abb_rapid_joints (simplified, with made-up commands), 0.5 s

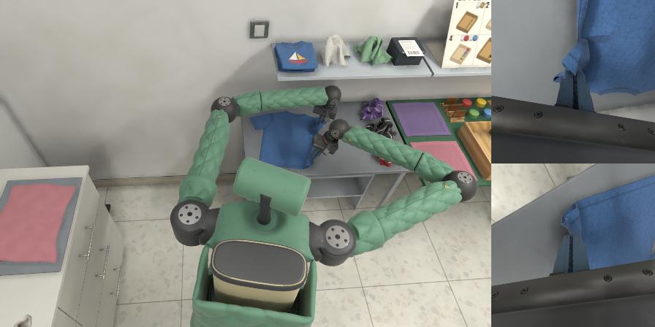R joints 98 62 -100 125 -79 68 -119, 624 -208 797, 0 34 -94, 0 94 34, 2. L joints 93 2 -92 74 83 -88 58, 845 -235 809, 16 4 -99, 23 97 8, 4. Torso joints 455. Base. Camera -488 7 2120, 61 6 -79, 14 -99 3
T_ROB_R: MoveAbsJ [98.4,61.8,-100.4,125.2,-79.2,67.5,-119.2], v10, fine, tool0;
T_ROB_R: g_MoveTo 2.3;
T_ROB_L: MoveAbsJ [92.7,1.9,-91.7,73.8,83.2,-88.2,58.4], v10, fine, tool0;
T_ROB_L: g_MoveTo 3.6;
Set_torso [455.2];
Set_base [0.0,0.0,0.0];

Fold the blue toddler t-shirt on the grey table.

T_ROB_R: MoveAbsJ [103.7,52.7,-104.6,125.2,-85.1,79.7,-108.6], v80, fine, tool0;
T_ROB_R: g_MoveTo 1.7;
T_ROB_L: MoveAbsJ [90.7,8.8,-88.5,79.7,85.0,-83.2,64.0], v80, fine, tool0;
T_ROB_L: g_MoveTo 0.0;
